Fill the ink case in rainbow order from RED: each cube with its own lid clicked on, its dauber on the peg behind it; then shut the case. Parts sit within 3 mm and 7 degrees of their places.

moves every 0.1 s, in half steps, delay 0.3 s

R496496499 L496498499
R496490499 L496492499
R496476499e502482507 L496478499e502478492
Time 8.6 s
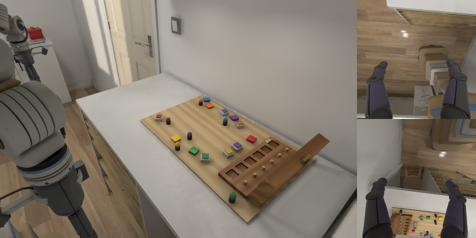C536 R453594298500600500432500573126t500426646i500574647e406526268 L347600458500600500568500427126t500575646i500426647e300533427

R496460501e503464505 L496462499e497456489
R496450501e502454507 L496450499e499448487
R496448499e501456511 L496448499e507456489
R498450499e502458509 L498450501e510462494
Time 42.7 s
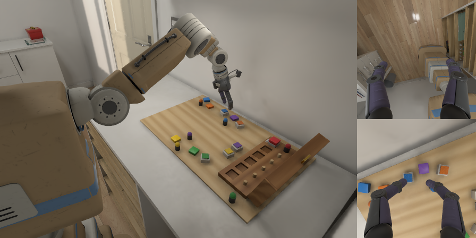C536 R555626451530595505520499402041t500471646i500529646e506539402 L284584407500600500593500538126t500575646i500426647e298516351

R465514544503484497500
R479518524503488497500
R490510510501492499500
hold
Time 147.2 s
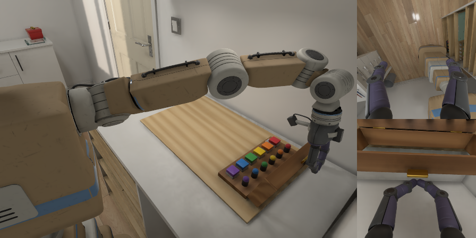C536 R592615345512598484581499559000t500494645i500507646e525552363 L284584407500600500593500538126t500575646i500426647e298517351

R478478523t500507497i500490495e490462493
R475478526i500490496e487460487
R473478530e486460486
R471480536t500507498e483460489
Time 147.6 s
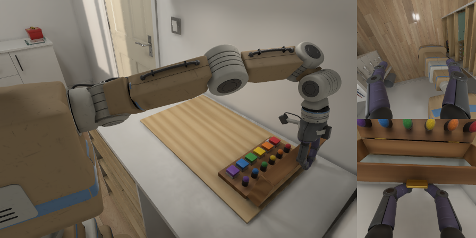C536 R588615350513598483581499559000t500494645i500507646e524548362 L284584407500600500593500538126t500575646i500426647e298517351

R465482541e482458490
R462488547e482462496
R461494548t500507497i500489495e482466502
R461502548e487476504
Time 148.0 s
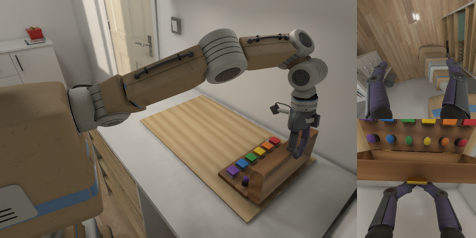C536 R583611357513598483581500559000t500495645i500507646e521539359 L284584407500600500593500538126t500575646i500426647e298517351

R462510547t500508497i500488495e494490503
R464518546e500500503
R465524544t500509496i500486494e500500508
R468528538t500511495i500484492e503500511
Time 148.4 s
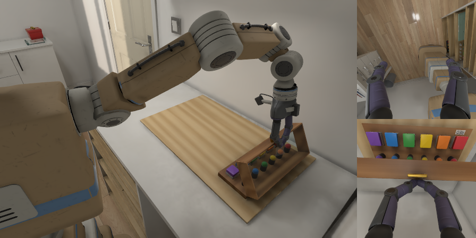C536 R575611368513598483581500559000t500495646i500507646e516532358 L284584407500600500593500538126t500575646i500426647e298517351

R471534536t500512494i500481491e507508510
R476536530t500514493i500479489
R480534523t500515492i500477488
R485530516t500508495i500486493
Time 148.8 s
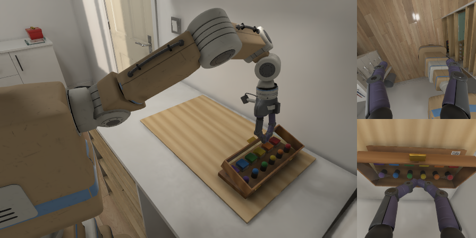C536 R568616378513598483581500559000t500496646i500507647e516531359 L284584407500600500593500538126t500575646i500426647e298516351

R489524511t500502498i500496498
R493518504t500501499
R497512500
R499512499t500507497i500488495
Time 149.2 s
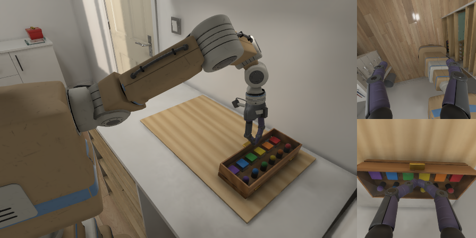C536 R564624384513598483581500559000t500496646i500507647e518535360 L284584407500600500593500538126t500575646i500426647e298516351

R500514497t500513493i500480490
R500514497t500514492i500478488
Rt500514493
hold
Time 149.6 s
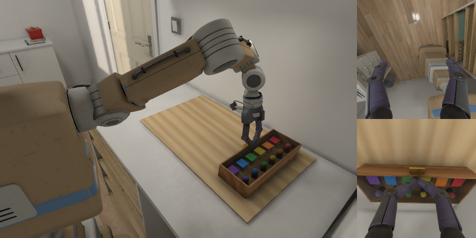C536 R563627385513598484581499558000t500495645i500507646e519536361 L284584407500600500593500538126t500575646i500426647e298516351

hold
R499494499i500478489
R499472501
R494446506t500503498i500490495
R487428510t500483501i500512500
